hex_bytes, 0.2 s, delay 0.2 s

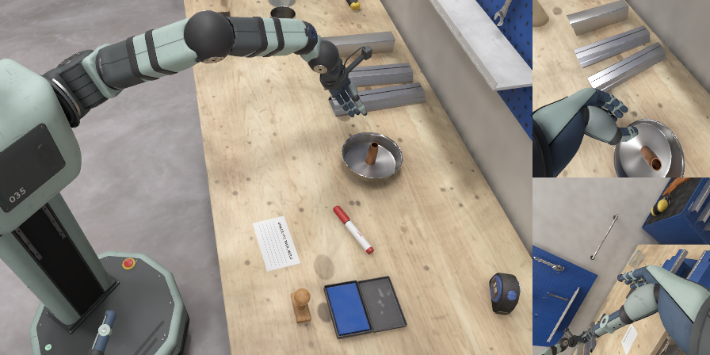R -155 587 196, 53 -15 83, 82 35 -46, 81, tips 13 -10 103, 18 89 104, 3 90 105, -11 90 102. L 235 820 845, 62 66 -43, 7 -58 -81, 28, tips 12 -19 105, 18 -60 105, 3 -60 105, -10 -60 102. Camera 928, 0 79 61, 100 0 0

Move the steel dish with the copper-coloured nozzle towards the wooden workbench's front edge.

80080080080080080000080080080080080080080080080080080080077079B925800800800B118047D180680181E7F880080E7FF800819800
